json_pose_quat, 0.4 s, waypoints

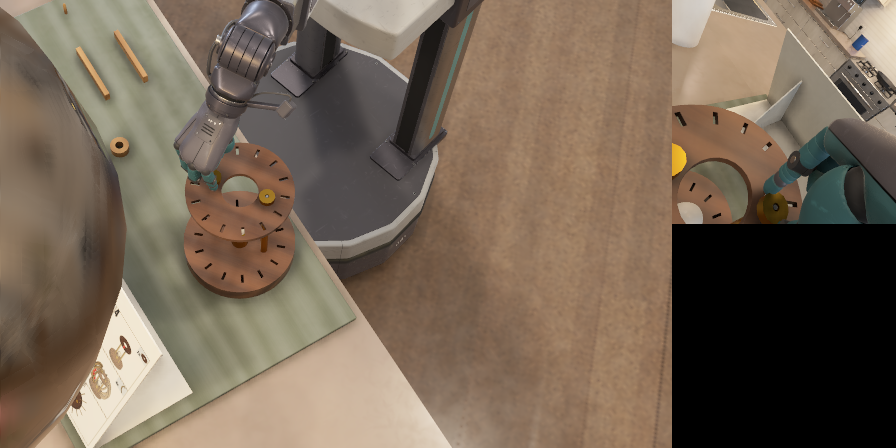R 605 229 1172, 0 -1 -100, 99 15 0, 0, tips 2 34 123, 27 59 122, 6 35 81, -8 30 75, -17 32 65. Base. Camera 1178 838 2761, -37 -23 -90, -67 74 8
{"arm": {"position": [0.605, 0.229, 1.172], "rotation": [0.001, 0.653, 0.758, -0.002], "gripper": 0.000, "thumb": [0.002, 0.034, 0.123], "index": [0.027, 0.059, 0.122], "middle": [0.006, 0.035, 0.081], "ring": [-0.008, 0.030, 0.075], "little": [-0.017, 0.032, 0.065]}, "base": [0.000, 0.000, 0.000]}

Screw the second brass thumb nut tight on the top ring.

{"arm": {"position": [0.604, 0.229, 1.172], "thumb": [0.017, 0.042, 0.119], "index": [0.020, 0.051, 0.119], "middle": [0.006, 0.034, 0.080]}}
